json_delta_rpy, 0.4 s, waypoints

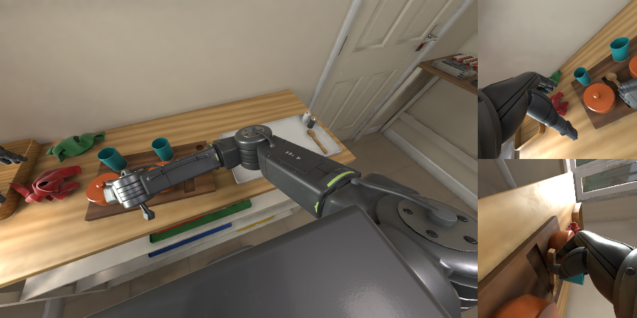R 435 234 922, 57 -3 -82, 5 100 0, 1, tips 15 30 105, 13 50 106, 6 38 54, -8 36 48, -18 35 44. L 432 371 1110, 0 0 -100, -100 0 0, 81, tips 13 10 103, 18 -89 104, 3 -90 105, -11 -90 102, -24 -88 86. Base. Head -20 55. Camera 121 -22 1404, 54 -20 -82, -34 -94 0

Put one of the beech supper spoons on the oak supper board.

{"right": {"position": {"x": 2.5, "y": 3.0, "z": -10.6}, "rotation": {"roll": 0.0, "pitch": 0.1, "yaw": 3.5}, "grip": 0.00, "thumb": {"thumb_x": -1.0, "thumb_y": 7.0, "thumb_z": -2.0}, "index": {"index_x": 1.0, "index_y": -9.0, "index_z": -2.0}, "middle": {"middle_x": 0.0, "middle_y": 0.1, "middle_z": -0.5}, "ring": {"ring_x": -0.1, "ring_y": -0.2, "ring_z": -0.7}, "little": {"little_x": 0.1, "little_y": 0.2, "little_z": -0.1}}, "left": {"position": {"x": 0.2, "y": 0.0, "z": 0.0}, "rotation": {"roll": 0.1, "pitch": 0.0, "yaw": 0.0}}, "base": {"forward": -0.1, "left": 0.1, "turn_left": 0.0}, "head": {"pan": 0.2, "tilt": 0.0}}
